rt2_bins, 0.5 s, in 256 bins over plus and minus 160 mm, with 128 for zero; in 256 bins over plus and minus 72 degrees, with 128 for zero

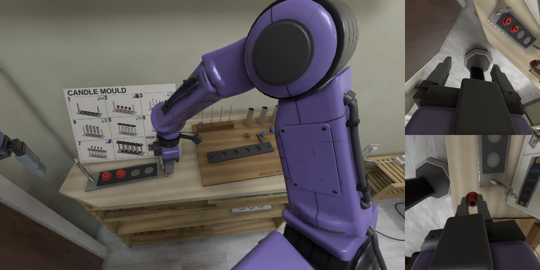R 477 -145 942, 3 14 -99, 96 -27 -1, 24. L 511 185 1106, 0 0 -100, 0 -100 0, 94. Base. Head -34 43. Camera 119 -46 1426, 60 -41 -69, -56 -83 0

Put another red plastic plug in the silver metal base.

0 190 185 116 131 127 159 218 128 128 128 128 128 128 0 128 128 128 128 128
